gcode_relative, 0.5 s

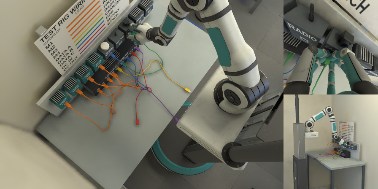R 628 -91 1040, 77 -1 -64, -23 -94 -27, 17, tips 0 -17 141, 4 -1 135, 5 12 143, -10 18 143, -18 -9 143. Base. Camera 192 420 2126, 16 -24 -96, -79 -61 2

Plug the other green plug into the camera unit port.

G91 G1 X1.3 Y-0.4 Z-1.0 A0.0 B0.0 C0.0 S0.0
M100 (thumb) 0.0 23.6 -12.4
M100 (index) -28.6 7.8 -16.9
M100 (middle) -15.2 -23.9 -19.5
M100 (ring) 20.3 -25.3 -21.4
M100 (little) 30.7 9.4 -21.7
